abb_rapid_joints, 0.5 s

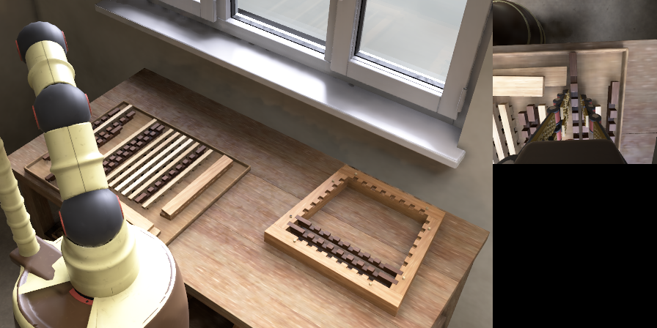R joints -58 42 31 71 0 35 -120, 375 558 30, 0 0 -100, 2 100 0, 23. Torso joints 259. Base. Camera -485 -761 1388, 59 43 -68, 58 -81 0
MoveAbsJ [-58.4,41.5,31.5,71.2,-0.3,35.4,-120.3], vmax, fine, tool0;
g_MoveTo 23.4;
Set_torso [259.3];
Set_base [0.0,0.0,0.0];

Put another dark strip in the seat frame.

MoveAbsJ [-58.4,41.6,31.4,71.2,-0.2,35.5,-120.3], vmax, fine, tool0;
g_MoveTo 9.4;
Set_base [0.0,-0.1,0.0];
